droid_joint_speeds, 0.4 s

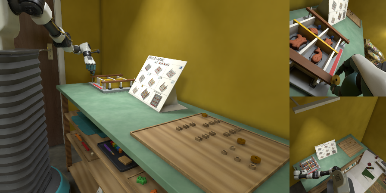R joints 55 6 27 -17 -112 144, 509 -364 874, 0 0 -100, -89 -47 1, 12, tips 15 29 124, 16 65 125, 7 45 62, -10 43 56, -22 42 50. Torso joints 395. Base. Camera -1021 -608 1126, 96 -11 -27, -10 -99 5

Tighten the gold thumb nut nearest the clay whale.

[-0.09, -0.01, 0.17, -0.08, -0.02, -0.15, 0.87, -0.005, -0.041, 0.010, -0.005, 0.045, 0.012, 0.000, 0.000, -0.001, 0.000, 0.000, 0.000, 0.000, 0.001, 0.000, 0.000, 0.000, 0.000, 0.000]
